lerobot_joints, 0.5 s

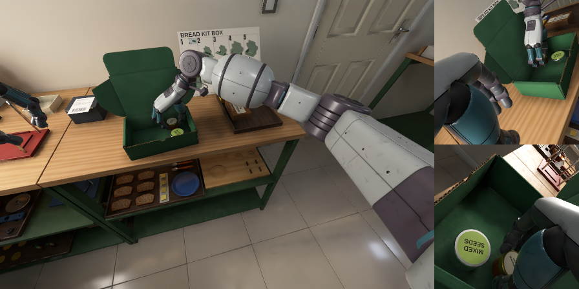R joints 103 28 -70 84 94 -68 -50, 793 39 883, 14 2 -99, -13 99 0, 36, tips 21 29 153, 31 83 154, 5 88 155. L joints 87 86 -43 121 99 -55 -6, 629 361 1057, 13 -11 -98, -76 63 -18, 36, tips 21 -30 153, 30 -87 154, 6 -86 154. Torso joints 372. Base. Camera 233 -18 1322, 67 -16 -73, -23 -97 0
{"right_j1.pos": 103.2, "right_j2.pos": 27.5, "right_j3.pos": -69.9, "right_j4.pos": 84.2, "right_j5.pos": 94.5, "right_j6.pos": -68.2, "right_j7.pos": -50.2, "right_grip.pos": 30, "right_thumb_x.pos": 21.5, "right_thumb_y.pos": 28.5, "right_thumb_z.pos": 153.0, "right_index_x.pos": 30.5, "right_index_y.pos": 82.5, "right_index_z.pos": 154.2, "right_middle_x.pos": 5.4, "right_middle_y.pos": 87.7, "right_middle_z.pos": 154.7, "left_j1.pos": 86.9, "left_j2.pos": 85.9, "left_j3.pos": -43.0, "left_j4.pos": 120.5, "left_j5.pos": 99.3, "left_j6.pos": -54.9, "left_j7.pos": -6.5, "left_grip.pos": 31, "left_thumb_x.pos": 20.8, "left_thumb_y.pos": -29.8, "left_thumb_z.pos": 152.9, "left_index_x.pos": 29.6, "left_index_y.pos": -87.1, "left_index_z.pos": 154.2, "left_middle_x.pos": 5.9, "left_middle_y.pos": -86.3, "left_middle_z.pos": 154.1, "t1.pos": 372.0, "forward.pos": 0.0, "left.pos": 0.0, "turn_left.pos": 0.0}

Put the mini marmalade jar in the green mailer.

{"right_j1.pos": 103.0, "right_j2.pos": 27.4, "right_j3.pos": -69.9, "right_j4.pos": 84.0, "right_j5.pos": 94.3, "right_j6.pos": -68.2, "right_j7.pos": -50.4, "right_grip.pos": 18, "right_thumb_x.pos": 21.5, "right_thumb_y.pos": 43.8, "right_thumb_z.pos": 149.9, "right_index_x.pos": 30.1, "right_index_y.pos": 75.4, "right_index_z.pos": 152.5, "right_middle_x.pos": 6.0, "right_middle_y.pos": 79.0, "right_middle_z.pos": 151.9, "left_j1.pos": 86.9, "left_j2.pos": 85.8, "left_j3.pos": -43.0, "left_j4.pos": 120.4, "left_j5.pos": 99.3, "left_j6.pos": -55.0, "left_j7.pos": -6.5, "left_grip.pos": 31, "left_thumb_x.pos": 21.0, "left_thumb_y.pos": -29.6, "left_thumb_z.pos": 152.9, "left_index_x.pos": 29.6, "left_index_y.pos": -87.3, "left_index_z.pos": 154.2, "left_middle_x.pos": 5.9, "left_middle_y.pos": -85.6, "left_middle_z.pos": 154.0, "t1.pos": 372.0, "forward.pos": -0.1, "left.pos": 0.1, "turn_left.pos": 0.0}
